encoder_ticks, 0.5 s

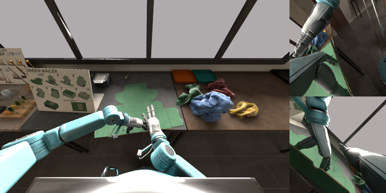R joints -1 14 -54 123 -45 -69 54, 360 -36 930, 42 3 -91, 90 7 42, 30, tips 57 104 74, 27 144 97, 4 154 102. L joints 38 35 -67 107 55 -54 -18, 354 47 870, 0 0 -100, -22 97 0, 96, tips 16 9 123, 21 -106 124, 4 -107 126. Torso joints 398. Base. Head 0 49. Camera 118 0 1452, 66 0 -75, 0 -100 0
2033,2208,1429,3452,1541,1261,2657,30,57,104,74,27,144,97,4,154,102,2483,2446,1281,3267,2675,1438,1849,96,16,9,123,21,-106,124,4,-107,126,398,0,0,2048,2049,2602

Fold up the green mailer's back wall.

2033,2208,1429,3451,1541,1261,2657,30,55,104,74,27,144,97,4,154,102,2469,2456,1274,3300,2660,1431,1861,96,16,7,124,21,-105,124,4,-107,126,398,0,0,2048,2051,2602
